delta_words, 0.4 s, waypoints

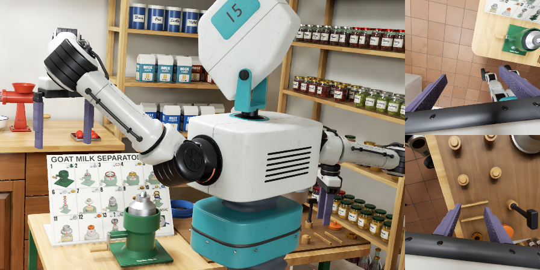R 488 639 1838, 0 100 0, -7 0 100, 56. L -335 322 1371, 0 100 0, 73 0 69, 128. Base. Camera 1530, 2 20 98, 100 -8 0

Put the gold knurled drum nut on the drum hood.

R right 126 down 35 away 44 ccw 5 L right 0 B500500500
